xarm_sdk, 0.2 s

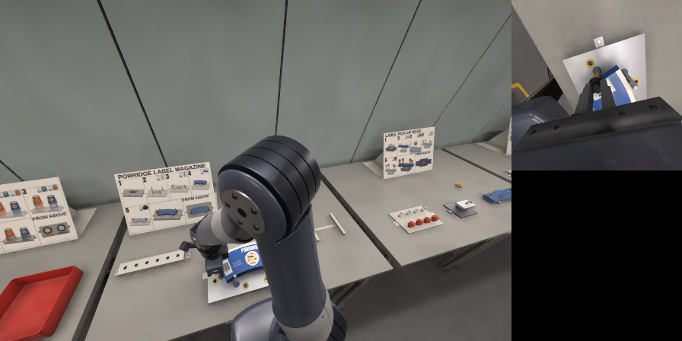R 305 198 978, 0 0 -100, 100 0 0, 16. Base. Head -14 39. Camera 24 133 1623, 75 -19 -63, -25 -97 0
arm.set_servo_cartesian([304.6, 198.2, 977.7, -180.0, 0.2, 89.7])
arm.set_gripper_position(126)
base.move(0.0, 0.0, 0.0)
head.move(-14.3, 39.0)

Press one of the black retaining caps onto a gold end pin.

arm.set_servo_cartesian([304.7, 198.1, 975.2, -180.1, 0.1, 89.7])
arm.set_gripper_position(0)
base.move(0.1, -0.2, 0.0)
